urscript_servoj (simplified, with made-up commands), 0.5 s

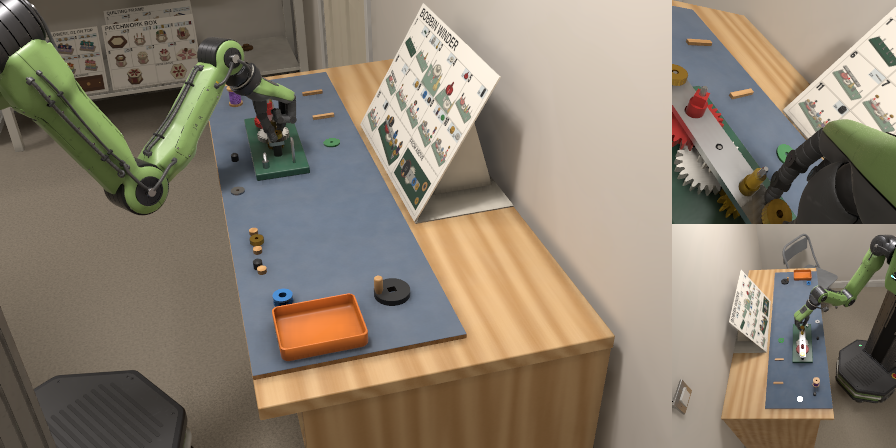R joints 18 8 113 -95 12, 541 -216 78, -1 -1 -100, 98 -21 -1, 3, tips 5 34 125, 27 59 126, 7 45 69, -10 41 62. Torso joints 700. Base. Camera -373 -1304 780, 58 60 -55, 68 -73 -6
servoj([0.3153, 0.1421, 1.9645, -1.6560, 0.2115])
rq_move(246)
set_thumb([0.005, 0.034, 0.125])
set_index([0.027, 0.059, 0.126])
set_middle([0.007, 0.045, 0.069])
set_ring([-0.010, 0.041, 0.062])
set_torso([0.700])
set_base([0.000, 0.000, 0.0000])

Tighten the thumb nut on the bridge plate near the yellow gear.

servoj([0.3147, 0.1418, 1.9656, -1.6574, 0.2116])
rq_move(255)
set_thumb([0.019, 0.040, 0.121])
set_index([0.018, 0.053, 0.122])
set_base([0.000, 0.000, 0.0001])
